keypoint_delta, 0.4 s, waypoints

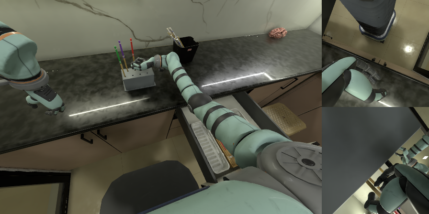R -129 354 508, -88 -1 48, -48 -1 -88, 7, tips 15 25 91, 15 54 92, 6 36 62. L -353 304 174, -77 63 1, -63 -77 7, 21, tips 13 -23 104, 17 -56 106, 3 -56 105. Base. Camera 682, 5 84 54, 100 -5 0

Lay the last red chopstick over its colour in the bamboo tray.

R500500500497500495503500506t500505500i501495500m500500500 L501500500t500500500i500500500m500500500 B500500500
